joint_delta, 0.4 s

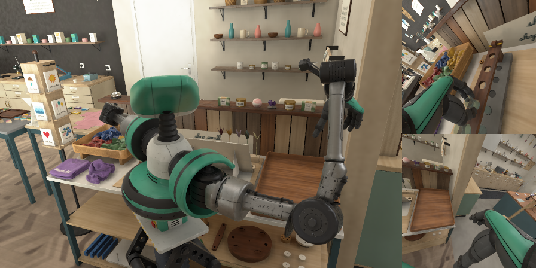R joints 87 69 -22 102 -86 114 -143, 361 -343 605, -1 26 -97, 100 0 -1, 96, tips 15 -12 123, 21 106 124, 4 106 125, -13 107 122, -28 104 102. L joints 64 110 -95 91 53 -50 92, 227 752 154, 0 4 -100, -8 -100 -4, 18, tips 15 -28 124, 24 -61 125, 6 -61 125, -10 -43 56, -22 -42 51. Torso joints 355. Base. Camera -322 -779 924, 47 79 -40, 85 -53 -5

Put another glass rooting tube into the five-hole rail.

Rt500500500i500500500m500500500r500500500 L500500500500500500500506t499504500i500496500m500496500r500501500l501500500 B500500500
